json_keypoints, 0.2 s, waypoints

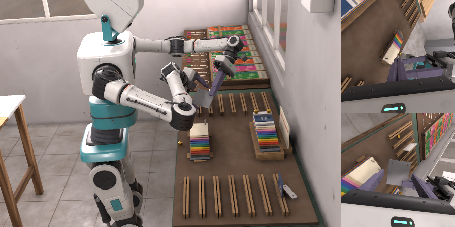R 423 53 192, 50 50 -71, 50 50 71, 100. L 477 53 200, -50 -50 -71, -50 -50 71, 2. Base. Camera 263 -1727 1039, 1 89 -46, 100 -5 -7
{"right": {"points": [363.6, -6.5, 277.1, 393.4, 23.2, 149.7, 453.2, 83.7, 234.4]}, "left": {"points": [536.6, 113.5, 284.9, 471.3, 47.9, 207.7, 482.4, 58.9, 192.2]}, "base": [0.0, 0.0, 0.000]}

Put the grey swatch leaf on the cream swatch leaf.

{"right": {"points": [369.2, -0.6, 269.4, 399.0, 29.1, 142.0, 458.8, 89.6, 226.7]}, "left": {"points": [536.7, 113.7, 284.9, 471.8, 48.7, 207.0, 481.9, 58.6, 192.9]}}
